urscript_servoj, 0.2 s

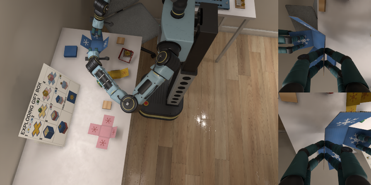R joints 118 22 -132 98 -73 40 153, 523 -51 993, 24 23 -94, -6 97 22, 0, tips 19 -5 131, 19 6 130, -19 4 130, -19 -7 130. L joints 47 51 -59 103 90 -46 -46, 518 80 975, 28 -72 -63, -5 65 -76, 0, tips 19 6 130, 19 -5 131, -19 -6 130, -19 5 131. Torso joints 755. Base. Camera 165 760 2118, 3 -37 -93, -99 -13 2
servoj([2.0565, 0.3802, -2.2998, 1.7162, -1.2818, 0.7059, 2.6775]) # right
rq_move(255) # right
set_thumb([0.019, -0.005, 0.131]) # right
set_index([0.019, 0.006, 0.130]) # right
set_middle([-0.019, 0.004, 0.130]) # right
set_ring([-0.019, -0.007, 0.130]) # right
servoj([0.8201, 0.8932, -1.0372, 1.8007, 1.5775, -0.7961, -0.7956]) # left
rq_move(255) # left
set_thumb([0.019, 0.006, 0.130]) # left
set_index([0.019, -0.005, 0.131]) # left
set_middle([-0.019, -0.006, 0.130]) # left
set_ring([-0.019, 0.005, 0.131]) # left
set_torso([0.755])
set_base([0.000, 0.000, 0.0000])

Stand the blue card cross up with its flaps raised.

servoj([2.0043, 0.5238, -2.2796, 1.7585, -1.2624, 0.6002, 2.5900]) # right
set_thumb([0.018, 0.008, 0.124]) # right
set_index([0.019, -0.014, 0.118]) # right
set_middle([-0.019, -0.015, 0.119]) # right
set_ring([-0.020, 0.013, 0.119]) # right
servoj([0.8204, 0.8925, -1.0371, 1.7998, 1.5795, -0.7977, -0.7988]) # left
set_thumb([0.020, -0.006, 0.124]) # left
set_index([0.018, 0.018, 0.117]) # left
set_middle([-0.020, 0.012, 0.120]) # left
set_ring([-0.020, -0.019, 0.116]) # left
set_base([0.000, 0.000, 0.0002])
